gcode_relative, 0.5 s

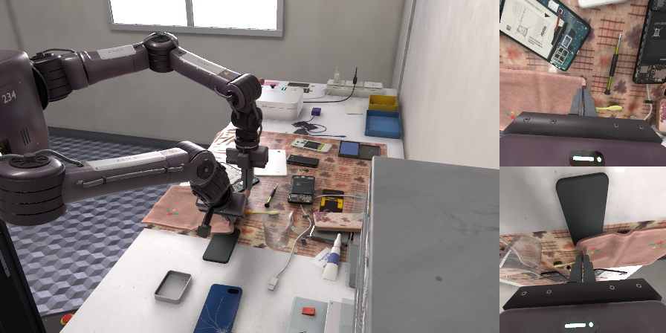R 552 200 59, 0 57 -82, -100 1 0, 2. L 551 361 58, -1 -1 -100, 100 -1 -1, 2. Camera 831 -590 670, -24 84 -49, 96 27 -1

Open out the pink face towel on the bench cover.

T1 G91 G1 X9.1 Y-0.3 Z-30.5 A0.9 B0.0 C0.1 S30.3
T2 G91 G1 X9.7 Y0.6 Z-29.7 A-0.1 B0.2 C0.0 S30.5
